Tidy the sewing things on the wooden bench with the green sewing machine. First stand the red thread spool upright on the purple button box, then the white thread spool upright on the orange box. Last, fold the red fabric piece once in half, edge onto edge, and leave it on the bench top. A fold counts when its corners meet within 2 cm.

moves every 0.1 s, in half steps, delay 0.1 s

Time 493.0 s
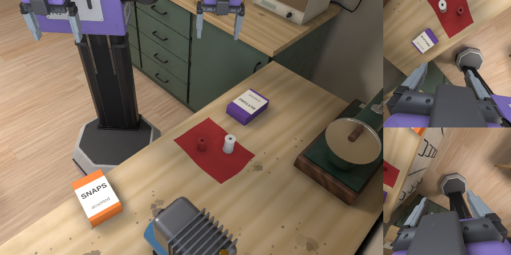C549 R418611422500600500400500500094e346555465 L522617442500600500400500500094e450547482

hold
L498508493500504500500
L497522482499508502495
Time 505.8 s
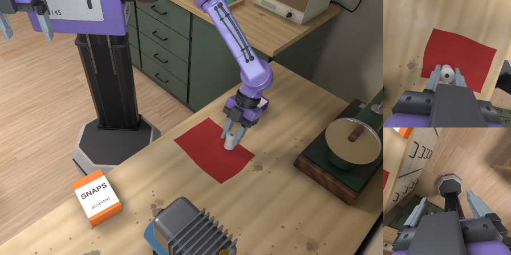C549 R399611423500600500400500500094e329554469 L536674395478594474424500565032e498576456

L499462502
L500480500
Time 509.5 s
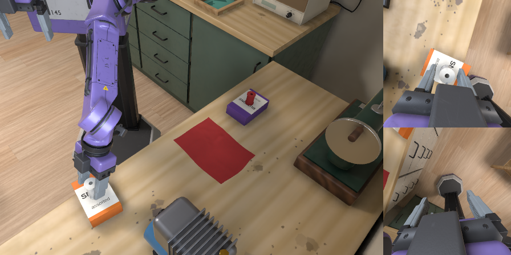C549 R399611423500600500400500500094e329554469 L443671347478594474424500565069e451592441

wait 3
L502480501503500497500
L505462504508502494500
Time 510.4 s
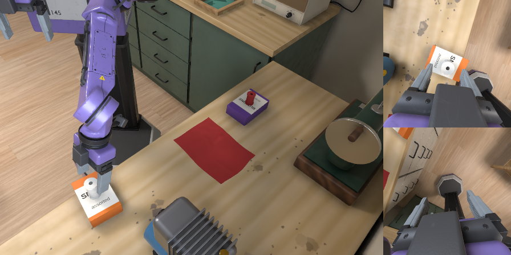C549 R399611423500600500400500500094e329554469 L447661351484597481426501567062e450586443

L580520584508504494500
L582528586508504494496
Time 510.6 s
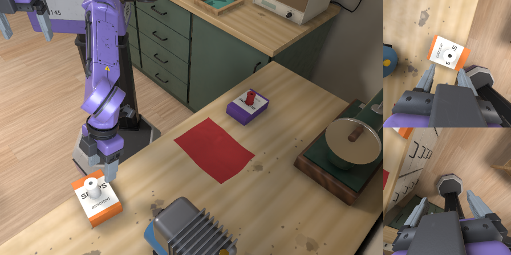C549 R399611423500600500400500500094e329554469 L452661356485598483426501568057e450583445

L582530586508504494500
L582528586507504492495
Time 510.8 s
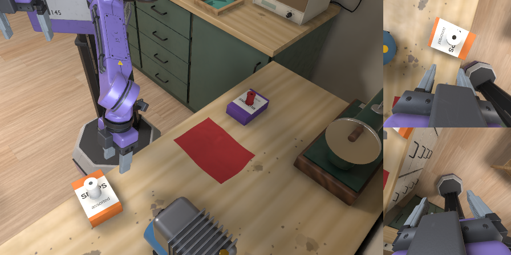C549 R399611423500600500400500500094e329554469 L462664366487598486427500569053e451575449

L581528587507502492500
L581528587508502494495
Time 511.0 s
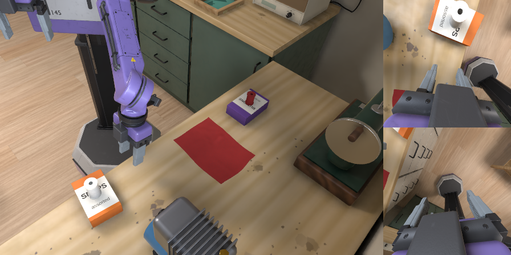C549 R399611423500600500400500500094e329554469 L470667374489599488428501570048e452571451

L582528586509502492500
L582528583508504494495
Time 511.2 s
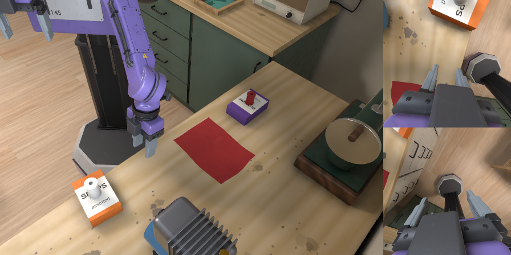C549 R399611423500600500400500500094e329554469 L477670382491599490429501570043e455569452

L582528583508504494500e520484510
L580528584508502494495
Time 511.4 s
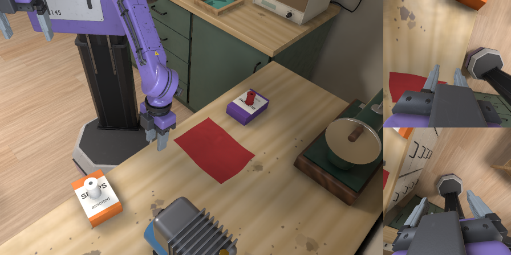C549 R399611423500600500400500500094e329554469 L483672388493599492429501571038e456568453

L580526584507502492500
L579526583507502492496
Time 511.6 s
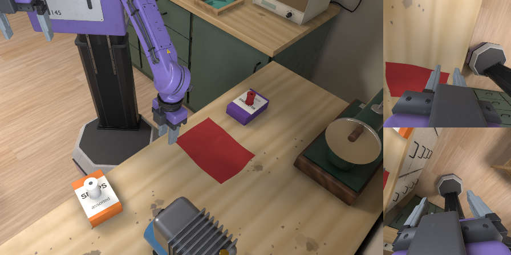C549 R399611423500600500400500500094e329554469 L491674396494600495430500571033e458567453

L573524578507504492500
L564522567505502494500
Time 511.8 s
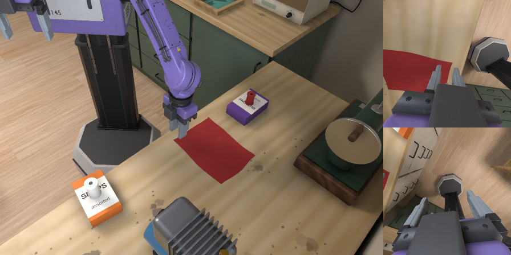C549 R399611423500600500400500500094e329554469 L498677403497600496431500572029e462566454

L549516551504502495500
L533510535e510504498
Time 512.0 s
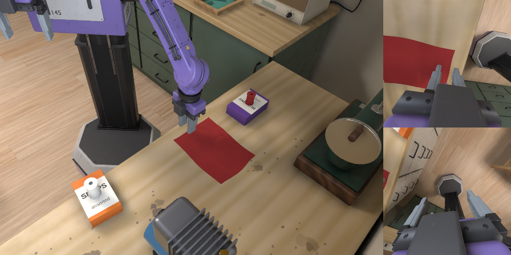C549 R399611423500600500400500500094e329554469 L506679411499600498431500573029e466565455

L518504519503500497500e500504497
hold
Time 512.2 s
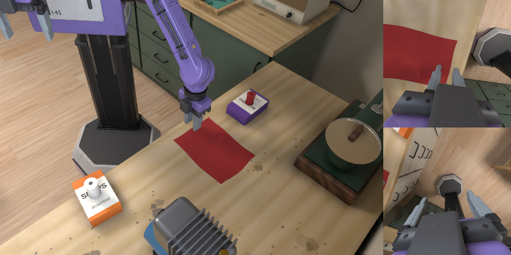C549 R399611423500600500400500500094e329554469 L509680414499600499432500573029e466565454

hold
hold
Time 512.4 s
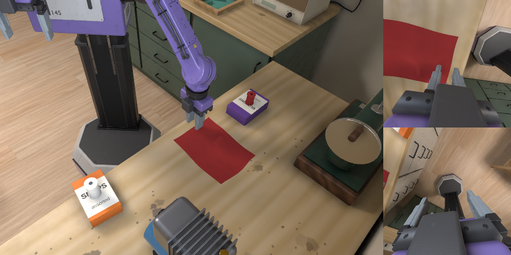C549 R399611423500600500400500500094e329554469 L510680415500600500431500573029e466565454

hold
L500512500
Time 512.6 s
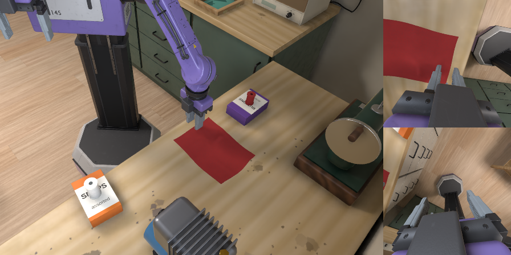C549 R399611423500600500400500500094e329554469 L509680415500600500431500573029e466565454

L500522500
L500530500
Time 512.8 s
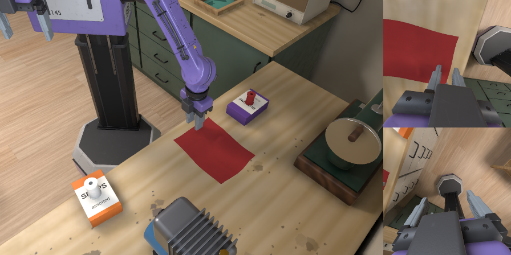C549 R399611423500600500400500500094e329554469 L509682415500600500431500573029e467566453

L501532498
L501530498
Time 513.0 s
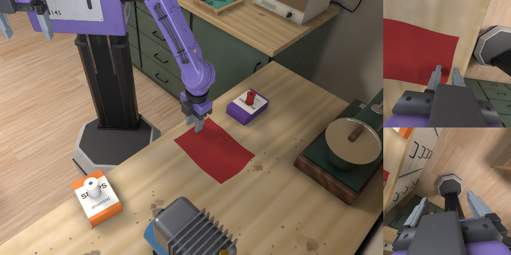C549 R399611423500600500400500500094e329554469 L510685414500600500431500573029e468568452

L500526500
L500516500
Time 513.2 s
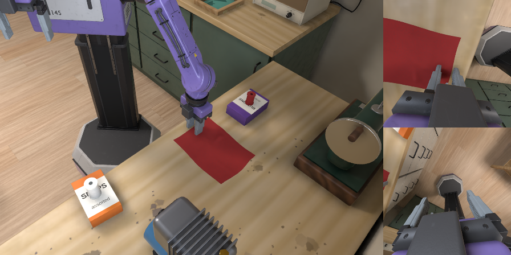C549 R399611423500600500400500500094e329554469 L510688414500600500431500573029e469569451

hold
L499506502
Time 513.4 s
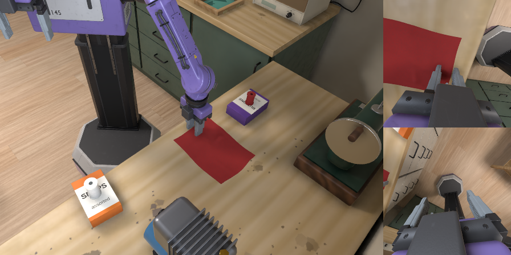C549 R399611423500600500400500500094e329554469 L510688414501600499431501573029e469570451

hold
hold
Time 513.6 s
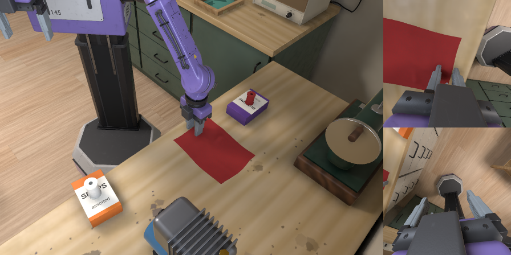C549 R399611423500600500400500500094e329554469 L510688414501600499431501573029e469569451

L500506500502500501492
L500504500502500501485
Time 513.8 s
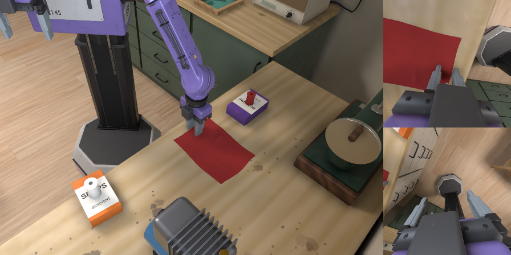C549 R399611423500600500400500500094e329554469 L510688414501600499431501573029e469569451

L501504498
L501504498502500501493
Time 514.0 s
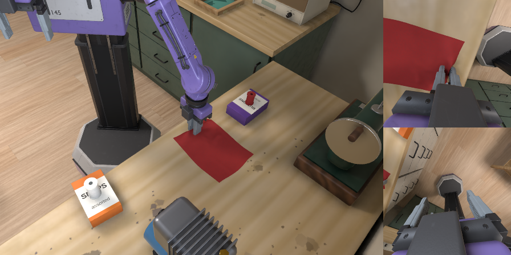C549 R399611423500600500400500500094e329554469 L510688414501600499432501573014e469570451

hold
L501504498
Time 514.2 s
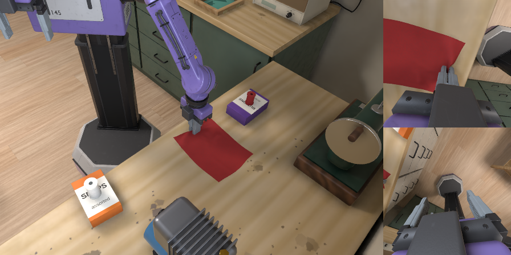C549 R399611423500600500400500500094e329554469 L510688414500600500432500573006e469570451

hold
L503504497
hold
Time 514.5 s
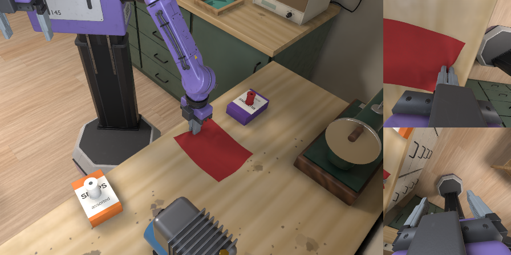C549 R399611423500600500400500500094e329554469 L510688414500600500432500573006e469570451

hold
hold
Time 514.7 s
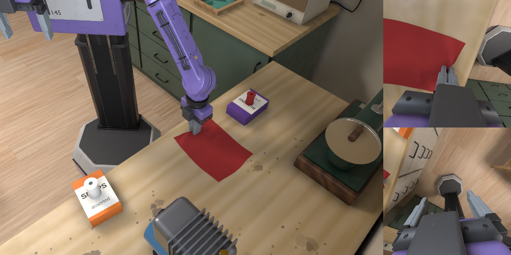C549 R399611423500600500400500500094e329554469 L510688414500600500432500573006e469570451

L503486497
L508464494
L515442486500500500495e487478515
